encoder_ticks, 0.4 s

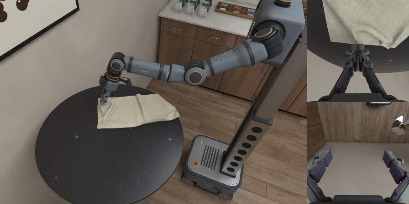R joints 4 143 113 142 -76 14, 402 -337 1417, 0 0 -100, 0 100 0, 106. L joints 53 23 44 5 -79 24, 682 489 1133, 28 24 -93, -65 76 0, 2. Torso joints 942. Camera 223 1088 1908, 22 -65 -73, -93 -38 5
2090,3677,3329,3661,1187,2204,106,2650,2312,2551,2105,1151,2320,2,942

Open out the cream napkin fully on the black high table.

2090,3677,3329,3661,1188,2204,106,2650,2315,2559,2108,1140,2318,4,942
